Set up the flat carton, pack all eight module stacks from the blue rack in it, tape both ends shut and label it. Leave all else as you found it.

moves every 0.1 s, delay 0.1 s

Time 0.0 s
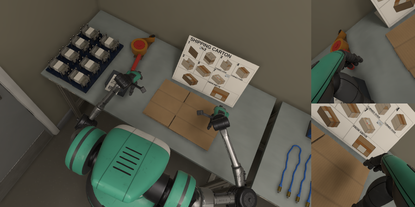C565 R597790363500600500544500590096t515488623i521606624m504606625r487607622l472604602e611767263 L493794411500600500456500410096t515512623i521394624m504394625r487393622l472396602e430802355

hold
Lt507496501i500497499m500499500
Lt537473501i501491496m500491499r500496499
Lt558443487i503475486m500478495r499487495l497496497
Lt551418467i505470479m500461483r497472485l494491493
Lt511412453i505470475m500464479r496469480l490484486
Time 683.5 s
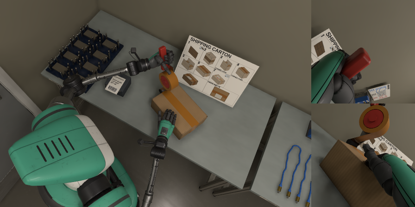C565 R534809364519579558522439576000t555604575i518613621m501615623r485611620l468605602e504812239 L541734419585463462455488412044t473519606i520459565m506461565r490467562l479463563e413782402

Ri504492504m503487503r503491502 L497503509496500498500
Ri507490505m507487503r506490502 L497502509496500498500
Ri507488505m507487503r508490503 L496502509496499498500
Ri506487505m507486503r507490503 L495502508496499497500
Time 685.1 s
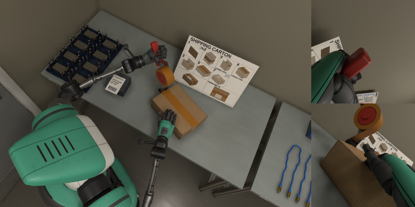C565 R535809364519579558521439576000t555604575i521613621m503615623r487610620l468605602e504811239 L531738432578445471453478415044t473519606i520459565m506461565r490467562l479463563e409789397

Ri504489504m504487503r503491503 L495504508496500498500
Ri500489504m500487503r499491504 L495504508495500498500
Ri496490504m495487503r494490504 L495504509496500497500
Ri493492503m493487503r493489503 L496505509496500497500
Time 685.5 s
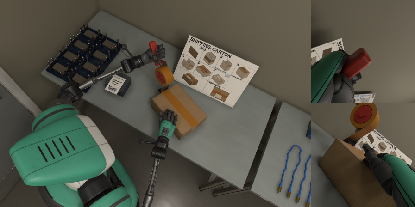C565 R536809364519579558523439576000t555604575i526613621m508615623r492611620l468605602e504811239 L529739435576441473452476416044t473519606i520459565m506461565r490467562l479463563e408790396

Ri492493503m493487503r493490503 L496506508496500498500
Ri493489504m494487503r494491502 L496505507495500498500
Ri496488504m497487503r496491502 L497505507495500497500
Ri501489504m501487503r500491502 L497505507496500497500
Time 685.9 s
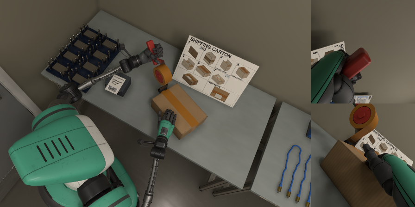C565 R534809364519579558522439576000t555604575i518613621m500615623r484611621l468605602e504811239 L526741438574437476451474417044t473519606i520459565m506461565r490467562l479463563e407792395

Ri506488505m505487503r504491502 L499505506497500498500
Ri507489505m507487503r507490503 L500503504497500499500
Ri507490504m507487503r508490503 L501501502
Ri506487505m506487503r506490503
